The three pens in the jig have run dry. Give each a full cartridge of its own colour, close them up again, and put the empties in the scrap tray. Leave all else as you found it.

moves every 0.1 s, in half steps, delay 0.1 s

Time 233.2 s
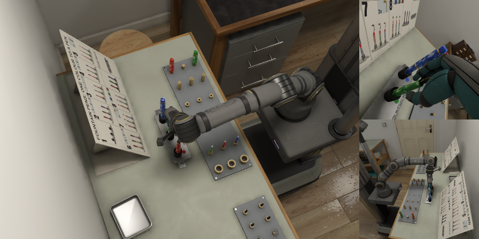C564 R505795389502600500470501595022t513522604i518557605m503557605e585754401

Ri500496500m500495500
Rt500503500i500496500m500495500
Rt500503500i500496500m500495500
Rt500503500i500496500m500495500
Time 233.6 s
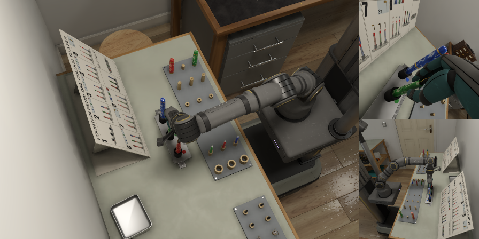C564 R505795389502600500470501595013t513526604i518552605m503551605e585754401

Rt500503500i500501500m500495500
Rt500503500i500501500m500495500
Rt500499500i500498500m500499500
Rt500504499i500494499m500499499
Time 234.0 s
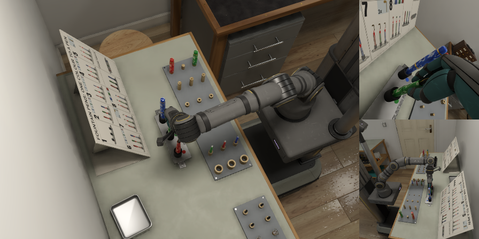C564 R505795389502600500469501595007t513529604i518552605m503545606e585754401

Rt501509497i500492498m500498498
Rt501508497
Rt501508498i499492498m500497499
hold
Ri499492497
R500500500500492500500t501508497
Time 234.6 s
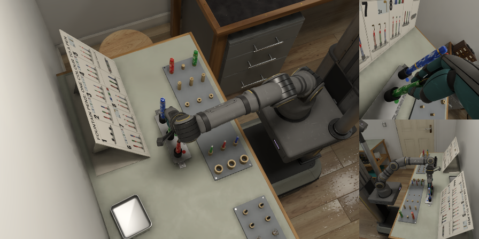C564 R505795389502600500469501595004t513530604i518550606m503544605e585754402

R498500499500478500500
R498500499500456500500
R498500499500432500500
R500498500498414499500
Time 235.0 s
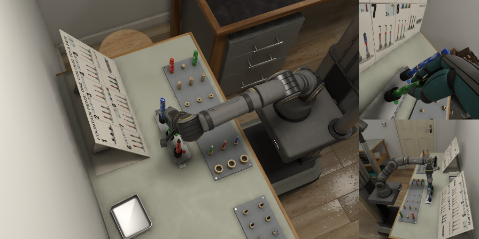C564 R505795389502600500457501590003t513531604i518550605m503544605e587752403

R500498500498404499500
R500498500498400501500
R501498498499400502500
R501498498499400502500
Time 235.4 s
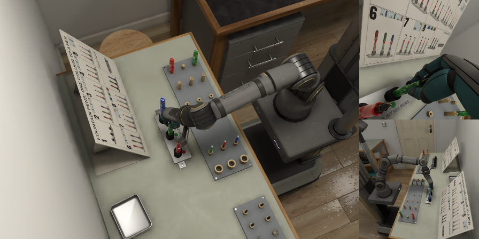C564 R505795390502600500418501557003t513530604i518549605m503543605e596742411

R501498498500400500500
R501500498500400500500
R501500498498400499500
R501500498498400501500
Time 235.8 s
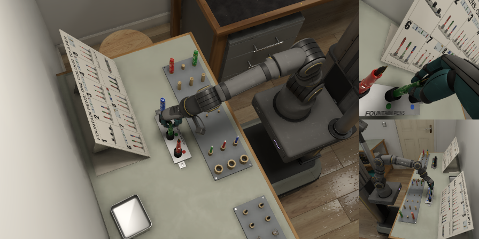C564 R505795390502600501400502507003t513531604i518550605m503544605e602737420

R501500498498400501500t501510497i499491497
R501498498499400502500t501511497i499490497
R501498498499400502500t501511496i499489496m501497498
R501498498498398499500t501511496
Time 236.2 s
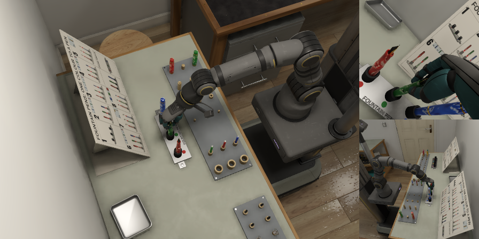C564 R505795390501600502411502455003t513531604i518550606m503544605e602736426

R501498498498398499500m501496498
R501498498498398499500
R502498501498398499500
R502498501498398499500
